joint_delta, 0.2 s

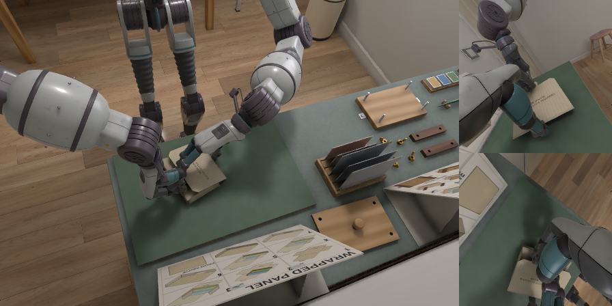R joints 106 41 -117 105 84 -55 150, 633 -75 59, -3 71 -70, 9 -70 -71, 0, tips 30 55 100, 26 60 154, 9 55 93. L joints 34 31 -34 112 68 -57 -36, 571 -10 57, 11 -33 -94, -28 89 -35, 104, tips 22 5 153, 30 -120 155, 6 -118 154. Torso joints 525. Base. Camera 1028 -133 940, -46 22 -86, 30 95 8

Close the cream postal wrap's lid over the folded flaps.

R498498499493502499497500t500501500i497516503m500500500 L522491481494467470534501t500499500i500500500m499497501 B500500500
